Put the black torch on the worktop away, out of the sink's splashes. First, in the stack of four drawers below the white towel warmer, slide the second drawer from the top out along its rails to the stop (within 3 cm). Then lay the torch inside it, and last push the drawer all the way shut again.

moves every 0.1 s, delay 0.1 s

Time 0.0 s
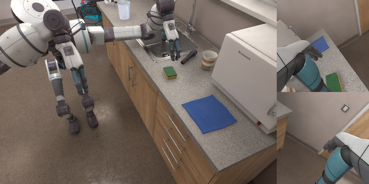C545 R432639406500600500539500408119t521487652i530630654m506630655e322631395 L540655485500600500461500592119t521513652i530370654m506370654e513677590

hold
R503504500500498499500t500503501i500497501m500496500e496498500 L500500500501499500500t500497501i500503501m500504500
R508511499499496497500t500507501i500493501m500493500e494501499 L499500500503497500500t500493501i500507501m500507500
R513520498498492495500t500510501i500490501m500490500 L498500500505495500500t500490501i500510501m500510500
R519529497497488493500t500510500i500490500m500490500 L497500499507494499500t500490500i500510500m500510500
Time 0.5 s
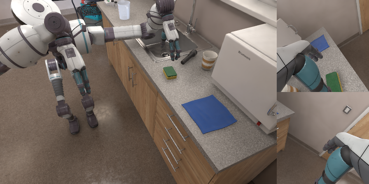C545 R435643406503600499543498410112t521492653i530623655m506625654e321631395 L540655485500600503458497591112t522508653i530377655m506375654e513676590

R524535496496486491500t500510500i500491500m500489500 L497499499509492499500t500490500i500509500m500511500
R526539497496485490500t500510500i500490500m500489500 L497499500510491499500t500490500i500510500m500511500
R528541498495484490500t500511500i500490500m500489500 L497499500510490499500t500489500i500510500m500511500
R529542498495484489500t500511500i500490500m500490500 L498500501511489499500t500489500i500510500m500510500
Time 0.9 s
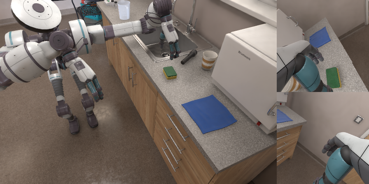C545 R446658405515599495560487421085t522505653i530610655m506611654e318644392 L538655486500599516447486584085t522495653i530390655m506390654e514665590

R529542498495484489500t500511500i500490500m500490500 L498500501511489499500t500489500i500510500m500510500
R528542498496484489500t500510500i500490500m500489500 L498500502511490499500t500490500i500510500m500511500
R528542498495485488500t500510500i500489500m500489500 L498500503511490499500t500492500i500504500m500505500
R529543498495485488500t500509500i500489500m500489500 L499500505511489499500t500498500i500505500m500505500
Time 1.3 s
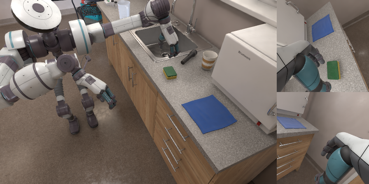C545 R459675404531595493574472439058t521518653i530597655m506597655e316662389 L537655487497595533434474571059t522482653i530402655m506403655e513651589

R531545498495485488500t500508500i500494500m500495500 L499500506511489499500t500498500m500502500
R533545498495486488500t500502500i500497500m500497500 L499499507510490499500t500498500
R534546498495486488500t500503500 L500498510510490499500t500489499i500508499m500504499e495471497
R533546498495487488500t500503499i500496499m500497499 L502498515511489499500t499500500i500501500m500501500e492469500
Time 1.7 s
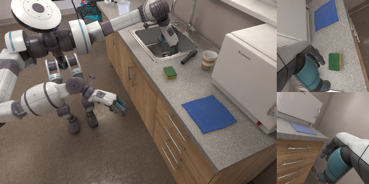C545 R473694403547588494579455459043t522526653i530589655m506589655e316681390 L537654491492588546424464554052t522478653i530406655m506406654e512639586

R530542499495489489500t500501500i500499500m500499500 L505497522509491498500t500502500i500498500m500499500e492479506
R526539500496491490500 L507497526505494498500e492491514
R525531499496492491500t500499500 L509495529503496499500m500499500e490492519
R523532500497493493500 L511497529502497499500e492499520
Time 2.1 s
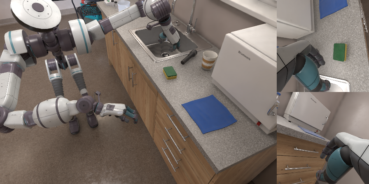C545 R486711402560580497577442475040t521527653i530588655m506588654e320696394 L539653501487583554417461540052t521478653i530406655m506406654e509630589

R522531500497495493500 L513499526500499499500e495508520
R522532499497495493500 L516502524499500499500e495509520
R526538501497495493500 L522507523498501499500e489498523
R529541502496495493500 L529512522498502499500e481481526
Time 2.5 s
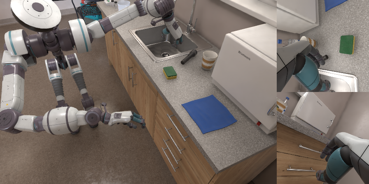C545 R497724402568574499573433485040t521527653i530588655m506588654e326706399 L545653512487584553416462539052t521478653i530406655m506406654e506632597

R530545504496496493500 L533518519498502499500e478471521
R532546504496497493500 L536522513497502499500e487483513
R532547504497499493500 L536525508496502500500e498503506
R532545503497500494500 L536527506496502500500
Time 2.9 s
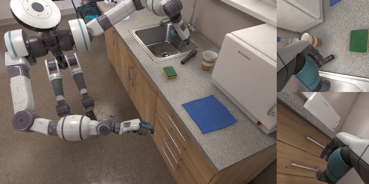C545 R510743404575567500566426493040t521527653i530588655m506588654e338719407 L560661519489585551417464543052t521478653i530406655m506406654e499624605

R530544504497501495500 L533526504497502500500
R528538504497501495500e534520531 L529520502498502499500
R522532504497501495500e529510523 L522516501498502499500
R516522503 L516511500
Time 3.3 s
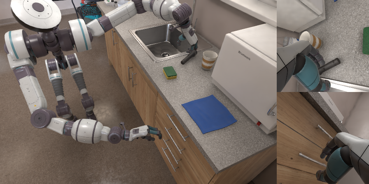C545 R523760406580560497560420496040t521527653i530588655m506588654e353730421 L573671521489587548418465546052t521478653i530406655m506406654e501630605

R509513502499501499500 L508506500
L502502500
L500500500499500500500
hold
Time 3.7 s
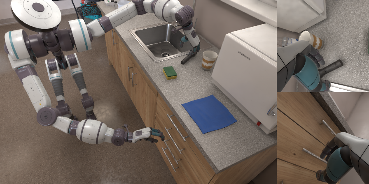C545 R527765406581559496559419497040t521527653i530588655m506588654e359731426 L576674522490588547419466547052t521478653i530406655m506406654e502632605

hold
R504500501 L501501500498501499500
R509501502 L501502501495502499500
R515500505 L502505504490503499500
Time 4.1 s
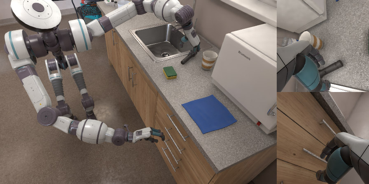C545 R528765406581559496559419497040t521527653i530588655m506588654e359731426 L577674521491589545419467548052t521478653i530406655m506406654e502632606

R520500506500500500500 L504509507486504498500
R523500507 L506511508484505498500
R524500507 L506513508483505498500
R523499507e528484514 L507517507482505498500
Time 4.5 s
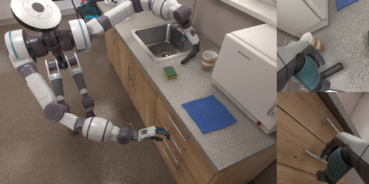C545 R536765409581559496558419497040t521527653i530588655m506588654e369727430 L579678523496596527422480559052t522478653i530406655m506406654e496632615

R520499507e525485513 L507520508482505498500
R516500506 L505523506484504498500
R512501505 L504525503488503499500
R507501503 L503523501493502499500
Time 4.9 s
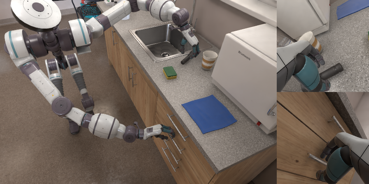C545 R544765412581559496558419497040t521527653i530588655m506588654e380721436 L581687525500600503426497567052t522478653i530406655m506406654e489635626

L502520500
L500513500
R501499500i500501500
hold
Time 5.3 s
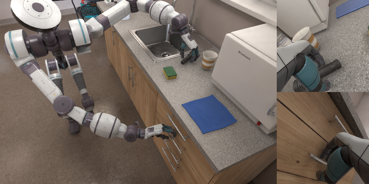C545 R546765412581559496559419497040t521527653i530587655m506588654e382721438 L582695525500600500427500568052t522478653i530406655m506406654e487637628

R501500501i500502500
hold
Ri500503500 L500500500
R500500500t500502500i500498500m500497500 Lt500497500i500503500m500502500
Rt500504500i500496500m500495500 Lt500495500i500506500m500505500
Rm500495500 Lt500495500
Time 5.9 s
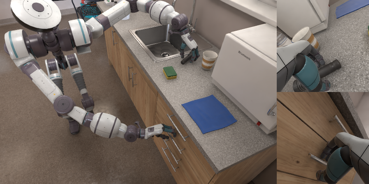C545 R546765412581559496559419497039t522528653i529587654m506587654e383721438 L582694525500600499427501568051t522478653i530406655m506406654e487637628

Rt500504500i500496500m500495500 Lt500496500i500506500m500505500
R500500500t500503500i500496500m500495500 Lt500496500i500506500m500505500
Rt500503500i500496500m500495500 Lt500496500i500506500m500505500
Rt500503500i500496500m500495500 Lt500496500i500506500m500505500
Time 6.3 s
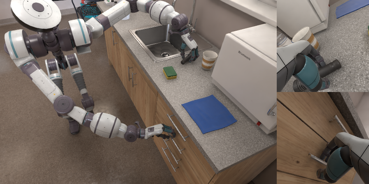C545 R546765412581559496559419497028t522532653i529581654m506580655e383721438 L582694525500600499427501568038t522472653i530414655m506413654e487637628

Rt500503500i500496500m500495500 Lt500496500i500506500m500505500
Rt500504500i500496500m500498500 Lt500496500i500506500m500505500
Rt499504500i500495500m500500499 Lt499496500i500506500m500505500
Rt499504500i500495500 Lt499500500i500501499m500505500
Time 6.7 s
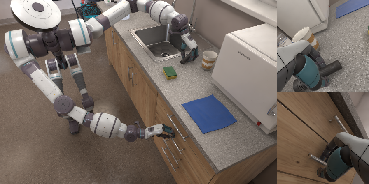C545 R546765412581559496559419497020t522536653i529576654m506576655e383721438 L582694525500600499427501568028t522468653i530421655m506419654e487637628

Rt500504500i500495500 Lt500499500i500503499m499500500
Rt500504500i500495500 Lt501489498i500508498m500501499
Rt500504500i500495500 Lt502478494i500514496m500504498
Rt500504500i500495500 Lt503470490i499520493m501509496
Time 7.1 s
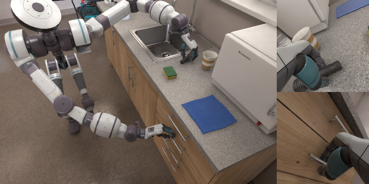C545 R546765412581559496559419497012t521541653i529570655m506577654e383721438 L582695525500600499427501568026t521468654i530423655m506421654e487637628

Rt500504500i500496500 Li499520493
Rt500504500 Lm500509496
Rt500504500 Li500521493
R497500499t500502499i500497499 Lm500509497
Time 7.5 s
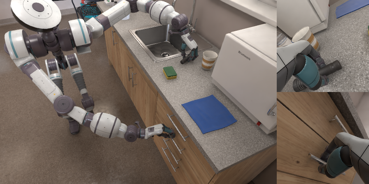C545 R546765412581559496559419497006t522545653i529566655m506577654e383721438 L582695525500600499427501568022t521465653i529423655m506421654e487637628

R490500496t501510497i500491497m500496499
R481500492t502518493i500485494m500492497
R470500486t503525489i499479490m500489495
R459500481i498478490m501488495
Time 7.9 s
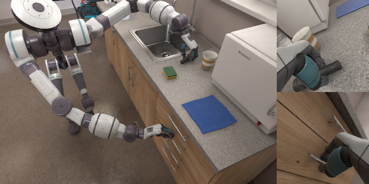C545 R543765412581559496559419497005t522548653i531568656m506580655e378723435 L582695525500600499427501568022t521465653i530424655m506422654e487637628

R449500477i497480491
R447501477t503524490i498483493m500491497
R448500477t505524490
R449498478 L499496500
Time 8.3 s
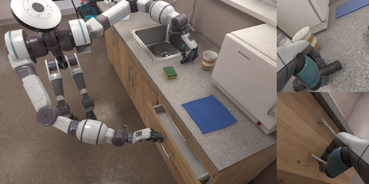C545 R524766404581559495559419497000t520550651i529563654m506576654e357730423 L582695525500600499427501568022t521465653i530424655m506422654e487637628

R449497478 L497487499
R449497478 L493477497500499500500
R449498478 L487467495500498500500
R449498477 L480463492501497500500e495493502
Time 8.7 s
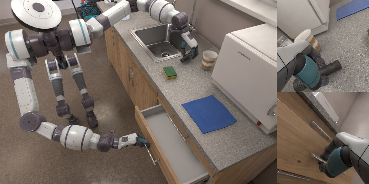C545 R504766395581559495559419497000t520550651i530562654m506576654e336731414 L581690524500600499426501567022t521465653i530424655m506422654e487636628

R448498476 L472465488501494500500
R448498475 L465469483500492500500
R448498476 L458473480500490500500
R447498477 L455476480501489500500
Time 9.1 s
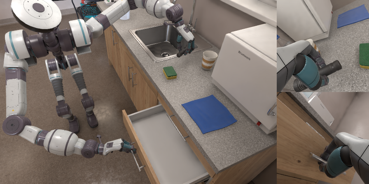C545 R482766386581559495559419497000t521550651i530562654m506576654e316728408 L570675519500600499421501561022t521465653i530424655m506422654e484631629

R447497477 L455478479501488500500e496484497
R447497477 L456479479500488500500e499487495
R449498477 L456479481500488500500
R452498479 L454478481500488500500
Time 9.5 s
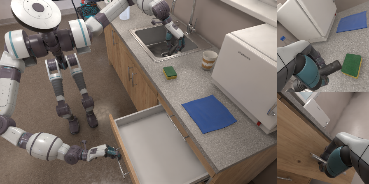C545 R461766377581559495559419497000t520550651i530562654m505576654e297722404 L550666509501600499411501546022t521465653i530424655m506422654e481623628

R459498483 L453478480501489501500
R466498486 L455479480501489501500
R474498489t506524490 L458480480500489501500
R478498491 L462482483500491501500
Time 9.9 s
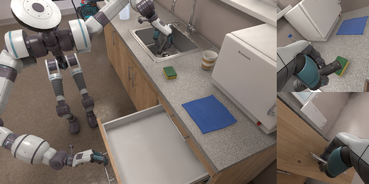C545 R444766370581558496558419497000t520550651i530562654m505575654e284717402 L531657501501600500404501529022t521465653i530424655m506422654e482615623

R481497493 L471486487501494501500
R484498494m501493497 L481491492501496501500
R491498497 L492495496500498501500
Ri498484493m500492496 L498498500
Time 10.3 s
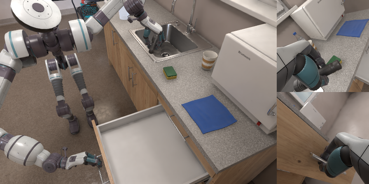C545 R437766367581559496558419497000t520551651i531563654m506576654e279714402 L518651495501600500402501519022t521465653i530424655m506422654e483607616

hold
hold
Ri500483493m501492497 Lt504473492m501510496
hold
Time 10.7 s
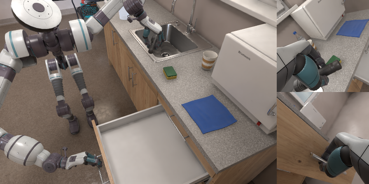C545 R437766367581559496559419497000t520551651i528564654m505576654e279714402 L518651495500600500402500518022t521465653i530424655m506422654e483607616

L498498501
hold
hold
hold
L496504495
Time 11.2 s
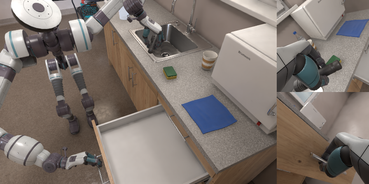C545 R437766367581559496559419497000t520551651i528564655m506575654e279714402 L517651495500600500402500518022t522466653i530424655m506422654e483607616

L492511488500501500500
L487519478500502500500
R494497497 L483525470500503500500
L480530466500503500500
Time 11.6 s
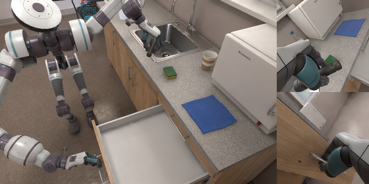C545 R437766367581559496559419497000t519551651i528564655m506575654e279714402 L515656490500600499402500520022t522466653i530424655m506422654e486607611

L478533465500503500500
L479533465500503500500
L481533465500503500500e511485459
Rt508523491i501482492 L484535464499503500500e507482456
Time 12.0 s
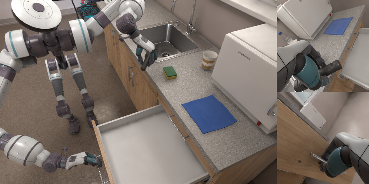C545 R437766367581559496559419497000t519551651i528564655m506575654e279714402 L506670475500600500403500524022t522465653i530424655m506422654e493604596

L485537464499502500500e508486453
Ri498484493 L486538466499502500500e509492452
Rt506523490i494488495 L488538468499502500500e508495452
L490539469499502500500e508498450
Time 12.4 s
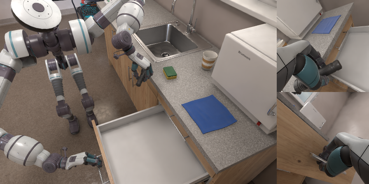C545 R437766367581559496559419497000t521551652i533562654m506576655e279714402 L500687459500600501404500527022t522465653i530424655m506422654e497597575

Rt508523490i500483492 L492542468e507501448
R494497497 L493544468499501500500e506504447
L494544470499501500500e505507448
Ri495487495m499492496 L495542471e505509449
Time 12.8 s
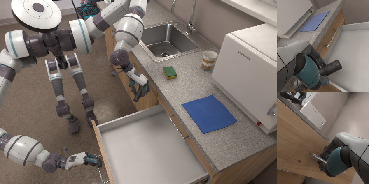C545 R436766367581559496559419497000t521552651i534562654m506576655e279714402 L497706445500600501404500529022t522465653i530424655m506422654e499597551

L495543472499501500500e504513449
L496544472e502516450
Rt509523490i499483492 L497545471e501520450
L497544471
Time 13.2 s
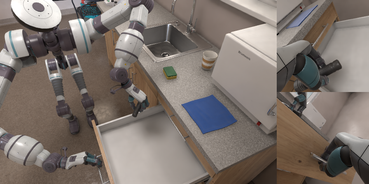C545 R436766367581559496559419497000t519552651i529564655m505576655e279714402 L495725433500600501405500530022t522465653i530424655m506422654e501602528

L497543471499501500500e504531459
Ri496487494 L496542472e511545468
L497541472e516556477
R494497498 L499538478e516557485
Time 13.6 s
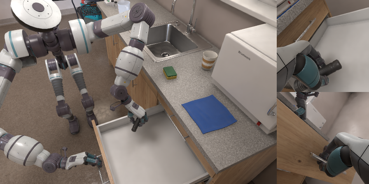C545 R436766367581559496559419497000t521552651i533562654m505576655e280713402 L493745420500600501405499531022t522465653i530424655m506422654e503616509

Ri498485493 L500534485e511545489
L500527492e504528490
Re496497499 L500522497
L501517499499501499500e504519498
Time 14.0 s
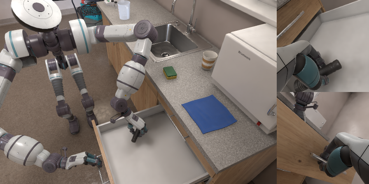C545 R436766367581559496559419497000t520552651i532563654m505576655e279714402 L493761413499600501405499531022t522465653i530424655m506422654e507635503

L500514499e507523503
L500510501e505518503
L500503500
hold
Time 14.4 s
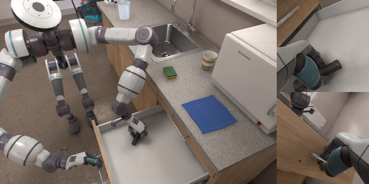C545 R436766367581559496559419497000t521552651i532563654m505577655e280713402 L493768413500600500405500532021t522465653i530424655m506423654e509643503

hold
L500499501
hold
Rt509522490i497485494m501490496
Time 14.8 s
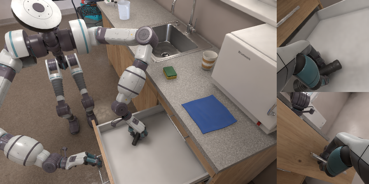C545 R436766367581559496559419497000t521552651i532563654m505577655e279713401 L494768412500600500405500532021t522465653i530424655m506423654e509644503

L500499500
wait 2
R495496498t508519492i497486494m500492496 Lt503476493i499517494m500507497
R496496498t503508497i498494498m500497498 L499500500t501490498i499507498m500503499
R497496499t500499500i500501500m500501500 Lt500501500i501500500m500499500
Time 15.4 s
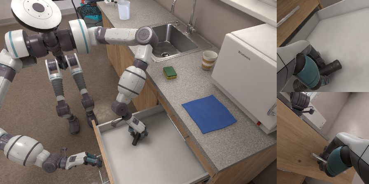C545 R436766367581559496559419497000t521552651i533563655m505576655e279713401 L494768412500600500405500532022t522466653i530424655m506423654e509644503

Li500499500
R498497499m500501500 Li500499500m500499500
R500498500t500501500i500501500 L500498501t500500499m500499500
R502499500t500500499i500502499m500502499 L500491501t500502500i500498500m500498500
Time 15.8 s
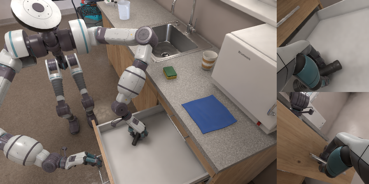C545 R436765367581559496559419497003t521548652i533565655m505579655e279713402 L493768412500600500405500532026t522468653i530422655m506421654e509644503

R502499501t501495499i500508499m500506499 L500482501t500505500i500493499m500494500
R502499502t501489500i499514500m500508500 L500471500t500509500i500486499m500491500
R503499502t501483501i499516501m500509500 L500462501t500510500i500486499m500489500
R508500503t500485501i498515501m500509500 L500456503m500491500
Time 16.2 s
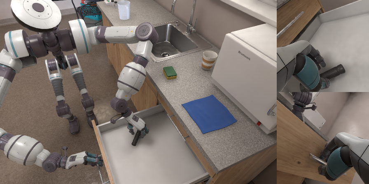C545 R437765367581559496559419497020t521540652i532576654m505585654e279713402 L494759413500600500405501532042t522475653i530412654m506413654e509640506

R515500506t500489501i499513501m500509500 L500453506t500502500i500496500
R526500510i499517501m501505500 L499453511
R535500514i499519502 L498453515
R542499517i499519502m500499500 L499454518
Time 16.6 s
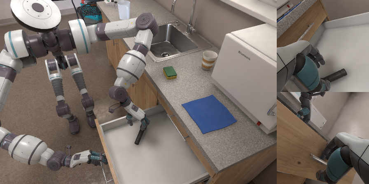C545 R444765370581559496559419497041t521527653i530582653m506595654e283715402 L493738416501600499405501532053t522479653i530406654m506406654e510630516

R547499520i499517502m500498500 L500454519
R550498522i500515502m500497500 L499455520
R551499522i501514502m500497500 L498456520e502491532
R550499522 L498459519
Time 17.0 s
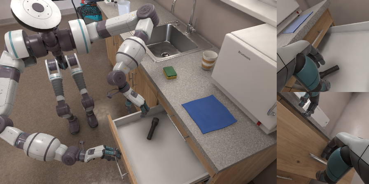C545 R463765378581559496559419497046t521526653i529592654m506592654e297722403 L492718425501600499405501532053t522479653i530405654m506406654e511623530

R550499522i501509501 L499463518
R551498521m500499500 L499471514
R552499521i501506501 L500480510
R551500521i501506501 L501490505
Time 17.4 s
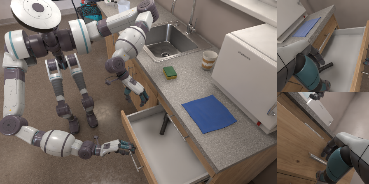C545 R484765386581559496559419497046t521526653i529594655m506591654e315728407 L491704432500600499405501532053t522479653i530405654m506406654e512620542

R550500521i501505500
R550499521i501503500
R550499522i501503500
R551500522i501503501
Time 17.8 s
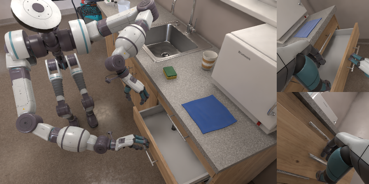C545 R505765395581559496558419497046t521526653i530593655m506590654e335731413 L492702432501600500405501532053t522479653i530405654m506406654e512620544

R551500521i501502501
R551500521
R549501521i500502500e552489526
R544502520i500502500
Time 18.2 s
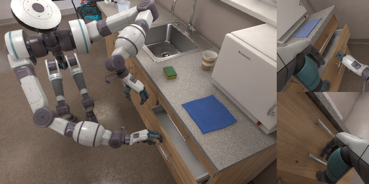C545 R526765403581558496558419497045t521526653i530592655m506590654e356729422 L492702432501600500405501532053t522479653i530405654m506406654e512620544

R538502518i500501500
R530502514
R524500511
R519499508i501500500
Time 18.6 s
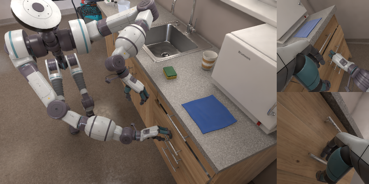C545 R540765410581558496558419497045t521526653i530592655m506590654e374724432 L492702432500600500405500532053t522479653i530405654m506406654e512619544

R517500507i500501500
R516500507
R513500506i500499500
R509501505
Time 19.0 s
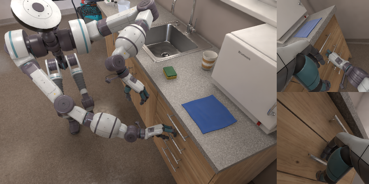C545 R546765412581558496558419497042t521526653i529586653m506590654e383720439 L492702432500600500405500532053t522479653i530405654m506406654e512619544

R506503504i501506502
R498503501i501509502
R489503498i501510502
R476501491i501509502
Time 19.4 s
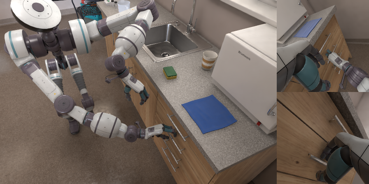C545 R546765412581558496558419497043t521526653i530588654m506590654e383720439 L492702432500600500405500532053t522479653i530405654m506406654e512620544

R464499485i500502500
R458499482i500497499
R460500485
R468502488
